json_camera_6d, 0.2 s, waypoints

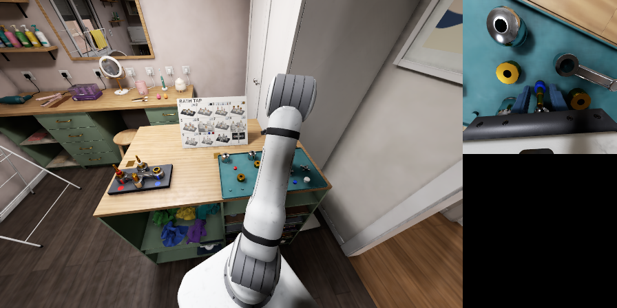R 213 43 869, 0 74 67, 82 -38 43, 36. Base. Head -31 43. Camera 657, 0 -74 -68
{"arm": {"position": [0.213, 0.043, 0.869], "rotation": [-0.573, -0.548, 0.610, 0.820, -0.381, 0.428], "gripper": 0.036}, "base": [0.000, 0.000, 0.000], "head": [-0.539, 0.745]}

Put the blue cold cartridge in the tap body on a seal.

{"arm": {"position": [0.213, 0.050, 0.875], "rotation": [-0.573, -0.549, 0.609, 0.820, -0.383, 0.426], "gripper": 0.036}, "base": [0.000, 0.000, 0.000], "head": [-0.537, 0.745]}
